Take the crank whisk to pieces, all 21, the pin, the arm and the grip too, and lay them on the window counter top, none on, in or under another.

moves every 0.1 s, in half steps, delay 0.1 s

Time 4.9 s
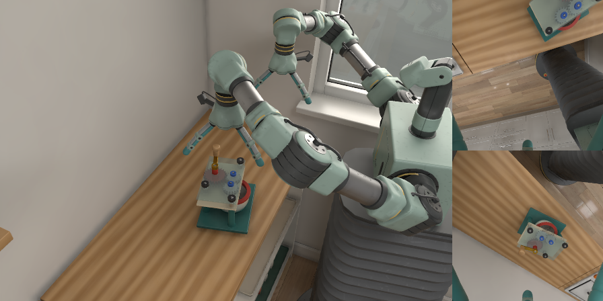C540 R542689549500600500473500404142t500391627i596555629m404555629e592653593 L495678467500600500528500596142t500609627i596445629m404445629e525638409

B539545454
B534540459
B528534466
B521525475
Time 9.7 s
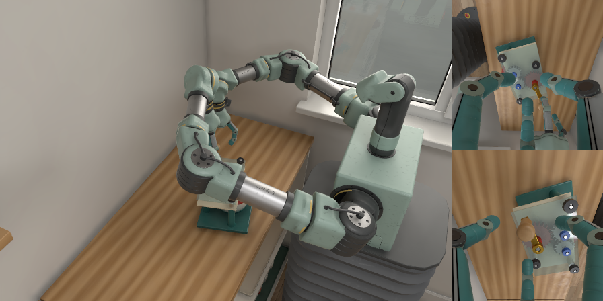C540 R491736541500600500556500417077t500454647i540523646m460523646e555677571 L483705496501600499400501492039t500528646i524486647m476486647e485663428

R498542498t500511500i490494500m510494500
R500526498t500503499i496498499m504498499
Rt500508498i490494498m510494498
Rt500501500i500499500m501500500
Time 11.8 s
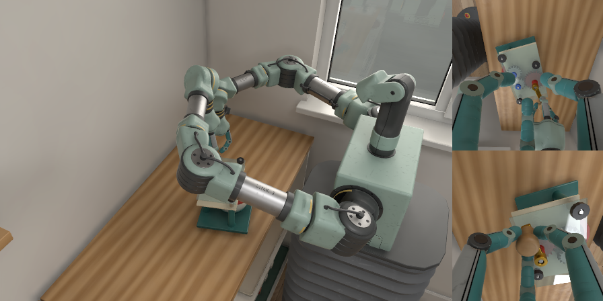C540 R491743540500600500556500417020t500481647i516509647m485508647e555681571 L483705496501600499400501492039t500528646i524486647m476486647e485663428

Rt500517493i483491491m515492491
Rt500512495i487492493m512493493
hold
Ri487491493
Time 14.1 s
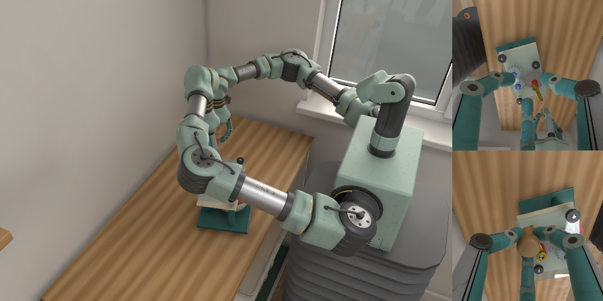C540 R492738550500600500556500417016t500485647i514509646m486508646e559678574 L483706497500600499400500493039t500528646i524486647m476486647e485663428

R513616590 L520556565500536500500
R514624584 L526574585500556500500
R514630576 L528588595502570500500
R514632566 L530596596502574500500
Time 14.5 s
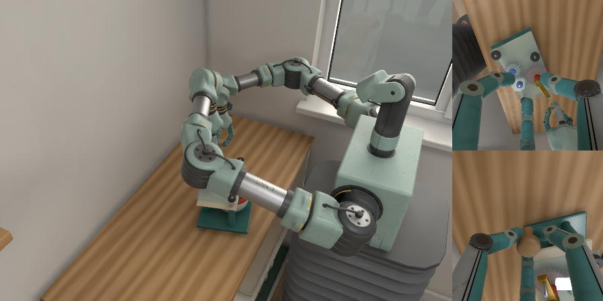C540 R494757564500600499556499417016t500485647i514509646m486508646e563689578 L486716509500600499402500518039t500528646i524486647m476486647e487668439

R512634553 L527600589502570500500
R508630540t500511495i487490492m514493493 L524600576502562500500
R506610524i488490493m513493493 L518588554502544500500
R504584511t500512494i486489491m515492492 L512568533e513558537
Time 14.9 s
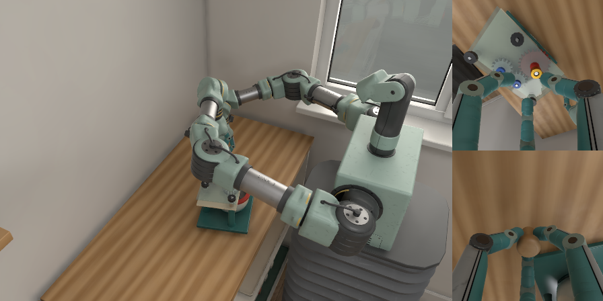C540 R495778571500600499556499417016t500485647i514509646m486509646e564701578 L490732522500600499414501551039t500528646i524486647m476486647e491677451

R504550503t500513493i484488490m516491490 L508542514e508538524
Ri484489490 Le504522511
hold
Rm515491491
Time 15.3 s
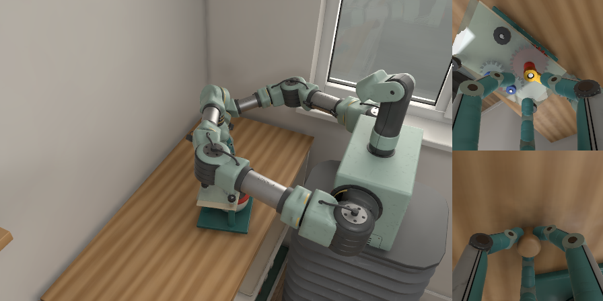C540 R495784572500600500556500417016t500485646i515508646m487509645e563705577 L491738524500600500416500555039t500528646i524486647m476486647e492681453

R503498496502500500500
hold
hold
Rt500510496i487491493m511493494
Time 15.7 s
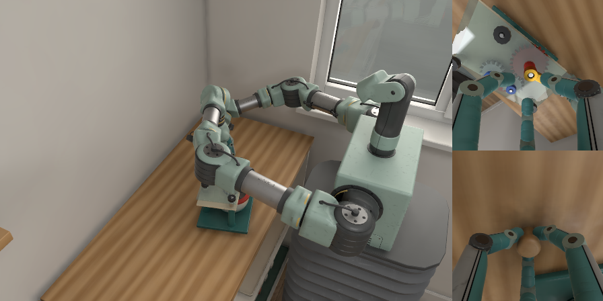C540 R495784572500600500556500417016t500485646i515508646m487509645e563705577 L491738524500600500416500554039t500528646i524486647m476486647e492681453

hold
hold
Rt500512494i485490491m514492492
Rt500513494
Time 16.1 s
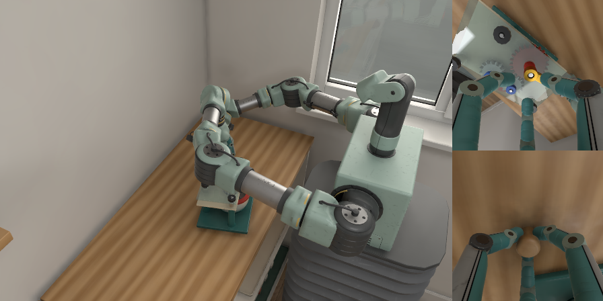C540 R495784572500600500556500417016t500485647i514508646m486508646e563705577 L491738524500600500416500554039t500528646i524486647m476486647e492681453

hold
Rm514491492
L501498494
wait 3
Rt500507497i492495496m507496496 L498512498
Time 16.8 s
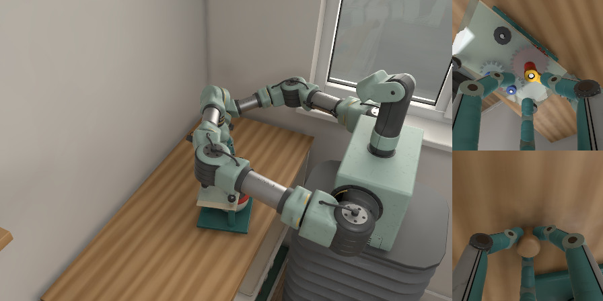C540 R495784572500600500556500417016t500485647i514508646m486508646e563705577 L491738524500600500416500554039t500528646i524486647m476486647e492681453

Rt500499500i499500500m501500500 L496526499
Rt500498500i501501500m499501500 L494540499
Rt500497500i502501500m498501500 L496544499
Rt500497500i503501500m497502500 L498538498
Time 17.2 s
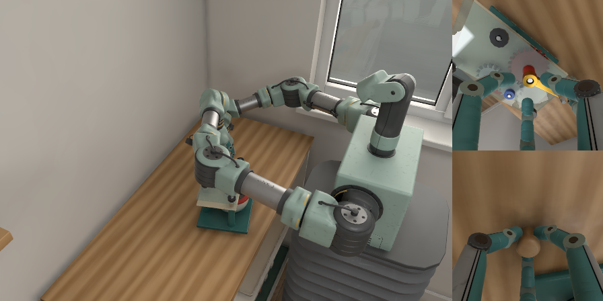C540 R495785572500600500556500417020t500482647i516510646m484509646e563705577 L490743524500600500416500554039t500528646i524486647m476486647e492685454

Rt500492500i507504500m493504500 L501528496
Rt500489500i509505500m490506500 L503516496
Rm492504501
hold
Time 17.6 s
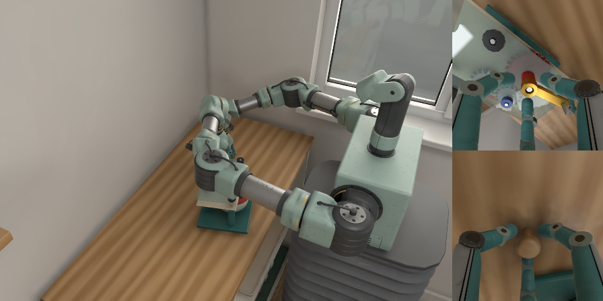C540 R495785572500600500556500417040t500472647i524514646m476514646e563705577 L490747524500600500416500554039t500528646i524486647m476486647e491687454

Rt500498500i502501500 Lt500496500i496503500m504502500
Lt500495500m504503500
Li495503500m505503500
Lt500495500i495503500m505503500
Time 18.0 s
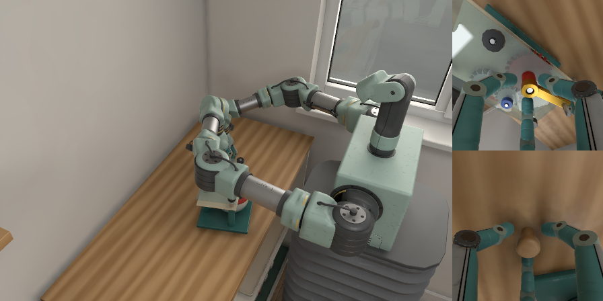C540 R495785572500600500556500417043t500470647i525515647m474515647e563705577 L490747524500600500416500554030t500523646i520489647m480488647e491687454

Lt500495500i495503500m505503500
Lt500495500i495503500m505503500
Lt500500501i495503500m505503500
Lt500501500i495503500m501501500
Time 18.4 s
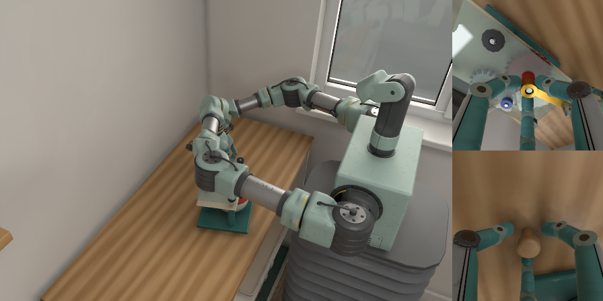C540 R495785572500600500556500417043t500470647i526515647m474515647e563705577 L490747524500600500416500554021t500520647i515491647m484490647e491687454

Lt500498499i499501499m502501499
Lt500491497i493504496m509505496
Lt500486494i487507491m516509491
Li487507492
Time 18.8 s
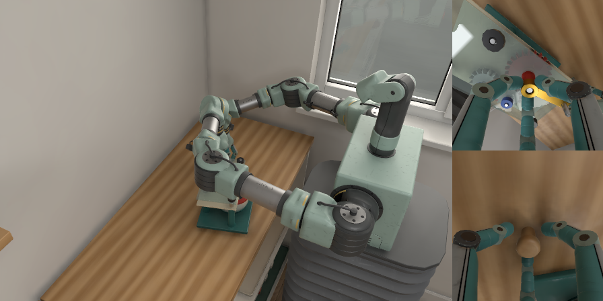C540 R495785572500600500556500417043t500470647i526515647m474515647e563705577 L490747524500600500416500554018t500519647i513492646m485491647e491687454

hold
Lt500489495i488507494m514510492
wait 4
R501494496
hold
hold
L501488496
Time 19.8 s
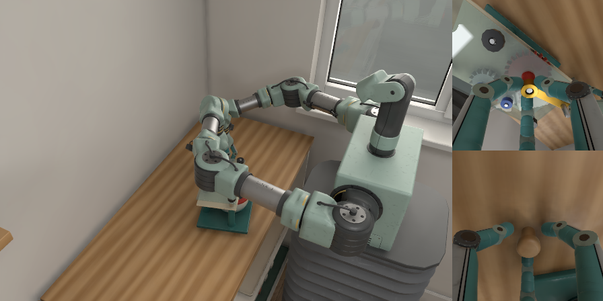C540 R495784572500600500556500417043t500470647i526515647m474515647e563705577 L490747524500600500416500554018t500519646i513492646m486491647e491687454

L501480496
L501472496m513511492
L503468496
L503472496t500487494i486509491m515512490
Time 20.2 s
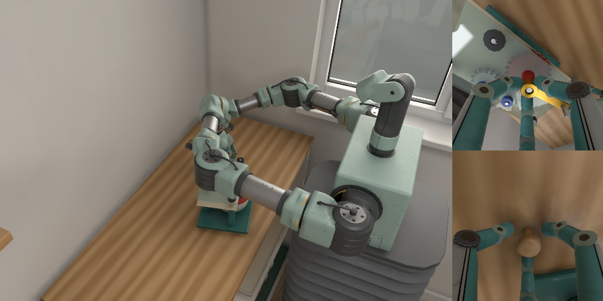C540 R495784572500600500556500417043t500470647i526515647m474515647e563705577 L490745524500600500416500554018t500519646i513492647m486491647e491686453

Lt500488495i489507494m513511492
hold
Lt500487494i488508493m515512491
Lt500485493i486509492m517512489
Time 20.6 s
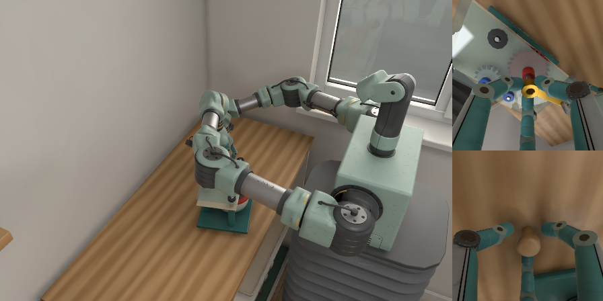C540 R495784572500600500556500417043t500470647i526515647m474515647e563705577 L490742524500600500416500554018t500519647i512493646m485492647e492684453

Lt500483492i484510491m519513488
R503492496 L499494494
R503472496 L487490483500498500500i485510491
R503444496t500505500i497498500m504498500 L470488468500494500500
R501408494t500504499i497498499m504498499 L441500446502486500500
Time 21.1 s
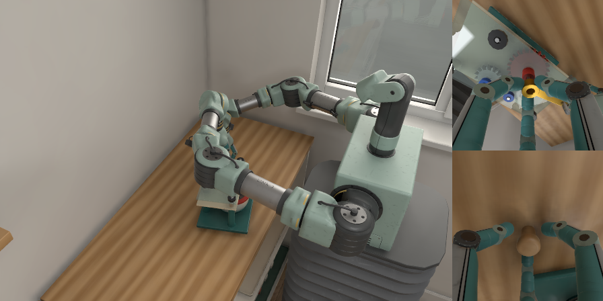C540 R495783572500600500556500417043t500470647i525515647m474515647e564703577 L489742523500600499416500554017t500519647i512493646m485492647e491684452

R503382486t500508497i490494496m511494496 L419518425502476500500
R504368468t500502499i498499499m503499499 L405538412502470500500
R509368445t500506498i493496498m507496497 L400552409500466500500e468546433
R514382419t500498502i503502503m497502502 L402562409500464500500
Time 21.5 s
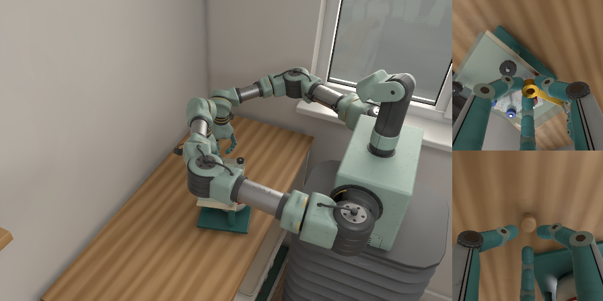C540 R495765570500600500556501417029t500477645i519511644m482511645e565692579 L476745513500600500410500543017t500519647i512493646m485492647e485687441

R518398400t500502500i497498500m504497499 L405570414500464500500
R521416384t500497502i504502502m496502502 L408578417500464500500
R521430372 L412586420500464502500
R523444362i503502501 L417596423500464502500
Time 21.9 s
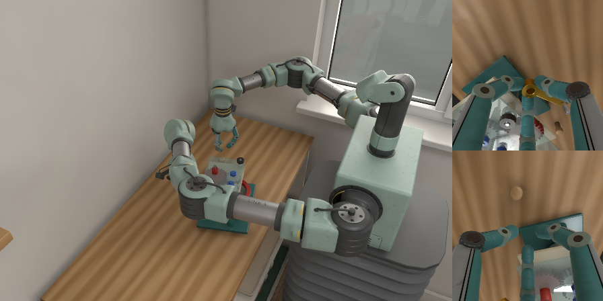C540 R497750555499600501556501417028t500477646i519511646m482510645e564684578 L461757500501600500403501525017t500519647i512493646m485492647e482696432

R522456358 L424604428500466502500
R522466356 L436610441500472500500i486510491m518514488
R522474356 L452612454500482500500
R523480360 L471598470
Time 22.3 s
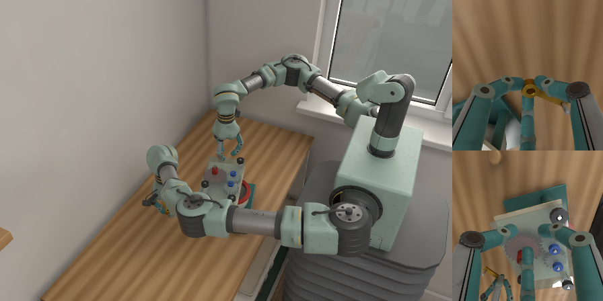C540 R500743533500600501556501417033t500476647i521512646m479512646e557681572 L449774490501600500400501508017t500519647i512493646m485492647e482706428

R522486368498500500500 L487576483
R520492390 L498546491
R517494416
R512498449
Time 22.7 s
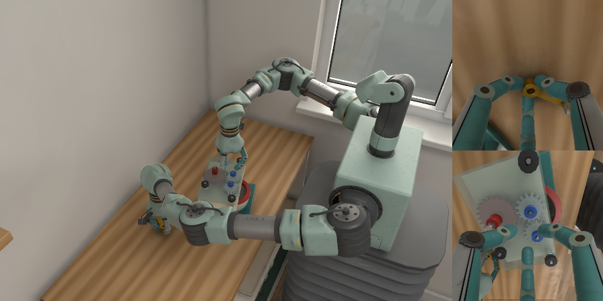C540 R503741513500600501556501417033t500476647i521512646m479512646e549681565 L446786487501600500400501505017t500519647i512493646m485492647e484712429

R507498475
hold
hold
hold
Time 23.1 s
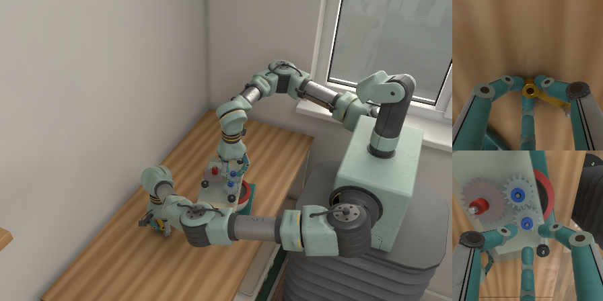C540 R504741508500600500556500417033t500476647i521512646m479512646e547682563 L446786487500600500400500505017t500519647i512493646m485492647e484712429

hold
hold
R502498500
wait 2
R504516503 Lt500491496i493505496m509508495
R504532503 Lt500499500i499500500m501500500
R504548503 Lt500502500i501499500m499499500
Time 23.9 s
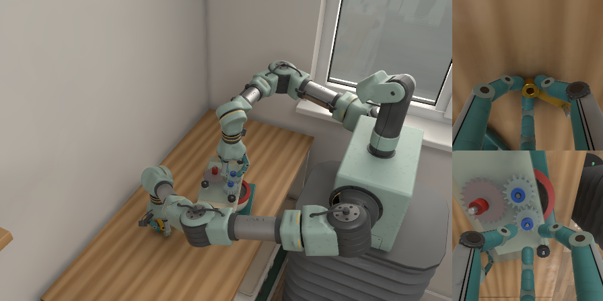C540 R504743509500600500556500417033t500476647i521512646m479512646e547683564 L446786487500600500400500505019t500520647i513493646m485491647e484712429

R502552500 Lt500503500i502499500m498499500
R502544500 L502500498t500504499i503499499m497499499
R502530498t500505500i497498500m503498500 Lt500507500i508496500m493496500
R502516498t500506500i496498500m504498500 Lt500507500m492496500
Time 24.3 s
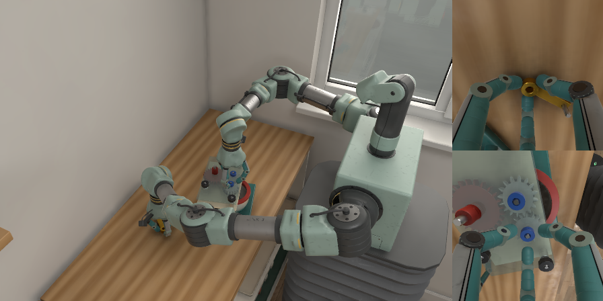C540 R504751509500600500556500417032t500476647i521512647m479512646e547688564 L446786487500600500400500505026t500523646i517491646m482490646e484712429

Rt500506500i496498500m504498500 Lt500507500m492496500
R502502498t500506500i496498500m504498500 Li503498500m494497500
Rt500505500i496497500m504498500
Rt500505500i496497500m504498500 Li499500500m500499500
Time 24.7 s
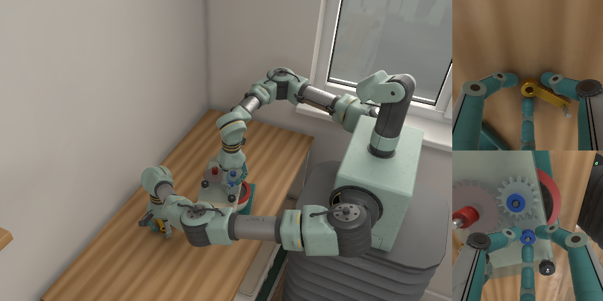C540 R503752509500600500556500417020t500484647i516510647m484510647e547688564 L446787487500600500400500505039t500530646i522488646m475486646e484712429

Rt500500499i496497500m500499500 Lt500496499i495503498m506503498
Rt500503498i497498498m503498498 Lt500493498i492504497m509505497
Rt500507497i493497496m507496496
Rt500509497i492497496m509495496 Lm505503499
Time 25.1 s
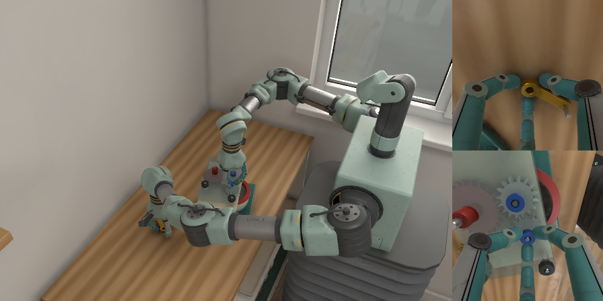C540 R504752509500600500556500417018t500484646i515508646m485509646e547688564 L446787487500600500400500505025t500524644i515491644m482490644e484712429

Rt500507497 Lt500498500m503502500
Ri493496496 L504496501t500503502i508495503m494497503
L504494501i510495503m493496503
Li508495503
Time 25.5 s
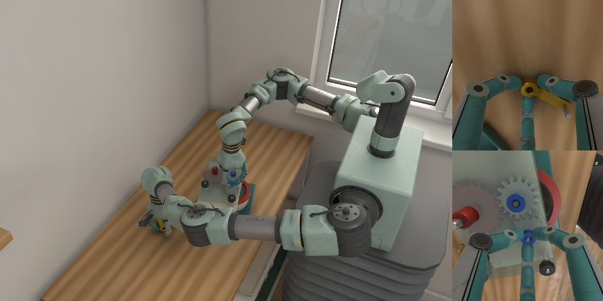C540 R503752509500600500556500417017t500485646i514509646m485509646e547688564 L446787487500600500400500505031t500525646i520488646m480489646e484712429

Lt500501501i503498501m498498501
hold
hold
R504480499 L504474499
R504460499 L504448499500504500500
